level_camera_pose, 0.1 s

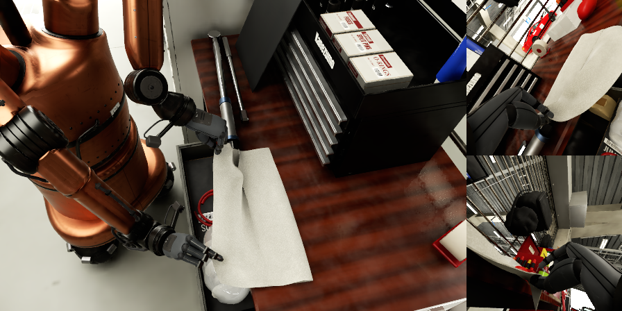R -25 683 256, 92 23 -33, 10 -93 -36, 9, tips 13 24 105, 13 54 105, 5 37 63, -8 34 55. L -30 626 483, 15 99 1, -98 15 9, 0, tips 6 -39 103, 15 -40 104, 5 -38 53, -8 -37 47. Camera 1417, 1 80 60, 100 -1 0
R494671314592523467510407464009t500500500i500500500m500500500r500500500 L492656371515599501402515509000t500500500i500500500m500500500r500500500

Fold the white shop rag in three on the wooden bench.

R493671314592522467510407464009r500500501 Lt508489497i502510496
